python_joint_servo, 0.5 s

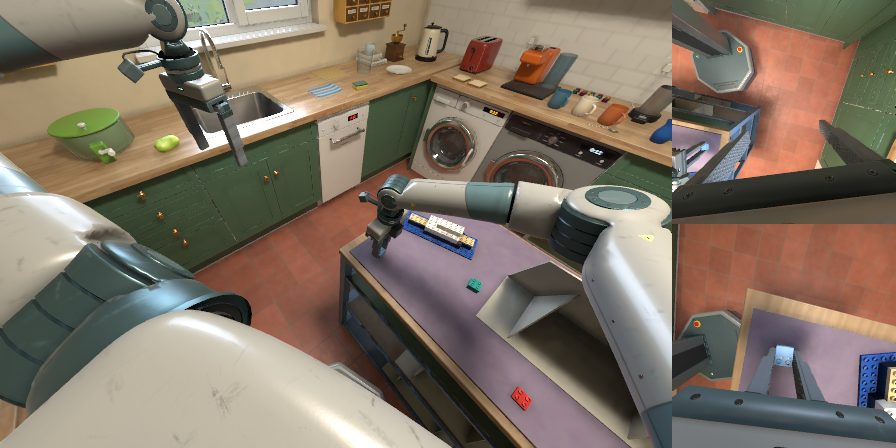R joints 84 -2 -110 84 -94 70 14, 543 124 890, 0 0 -100, 96 -28 0, 30. L joints 12 106 -2 116 108 -92 25, 400 544 1204, 0 0 -100, 0 100 0, 128. Torso joints 807. Base. Camera 121 43 1527, 54 32 -78, 51 -86 0
right.servo_j([1.473, -0.040, -1.919, 1.459, -1.635, 1.219, 0.238])
right.gripper.move(0.030)
left.servo_j([0.216, 1.844, -0.040, 2.029, 1.890, -1.612, 0.432])
left.gripper.move(0.128)
torso.move(0.807)
base.move(0.000, 0.000, 0.000)

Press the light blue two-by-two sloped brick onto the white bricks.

right.servo_j([1.558, 0.027, -1.861, 1.410, -1.537, 1.281, 0.010])
right.gripper.move(0.000)
left.servo_j([0.218, 1.837, -0.050, 2.034, 1.880, -1.606, 0.435])
torso.move(0.812)
